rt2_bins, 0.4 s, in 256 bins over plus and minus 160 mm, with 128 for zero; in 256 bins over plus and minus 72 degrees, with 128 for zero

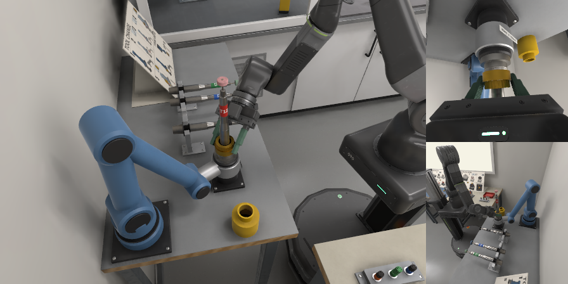R 544 -185 162, 64 50 -58, -61 79 1, 58. Camera 728 299 758, -20 -64 -75, -93 36 -6

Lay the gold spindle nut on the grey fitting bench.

0 127 129 127 128 128 182 142
